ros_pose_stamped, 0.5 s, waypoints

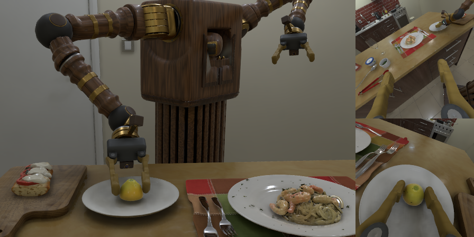R 352 -613 36, 71 -52 -48, -59 -80 0, 45. L 383 69 275, 37 -79 -49, -92 -37 -9, 100. Camera 909 -1105 339, -64 74 -21, 75 66 0
right_pose: {position: {x: 0.3519, y: -0.6133, z: 0.0364}, orientation: {x: 0.817, y: -0.268, z: 0.484, w: 0.161}}
right_gripper: {position: 0.0455}
left_pose: {position: {x: 0.3831, y: 0.0694, z: 0.2748}, orientation: {x: 0.702, y: -0.501, z: 0.440, w: 0.250}}
left_gripper: {position: 0.1000}

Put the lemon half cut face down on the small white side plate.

right_pose: {position: {x: 0.3512, y: -0.6130, z: 0.0311}, orientation: {x: 0.817, y: -0.267, z: 0.484, w: 0.162}}
right_gripper: {position: 0.0696}
left_pose: {position: {x: 0.3829, y: 0.0695, z: 0.2748}, orientation: {x: 0.701, y: -0.502, z: 0.441, w: 0.250}}
